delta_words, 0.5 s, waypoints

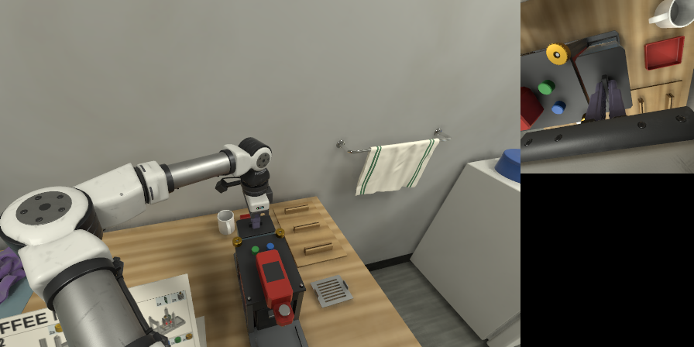R -14 490 466, 0 100 0, -25 0 97, 7. Base. Camera 680, 0 57 82, 100 0 0

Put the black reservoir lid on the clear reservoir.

R down 6 tipaway 0 close 6 B500500500
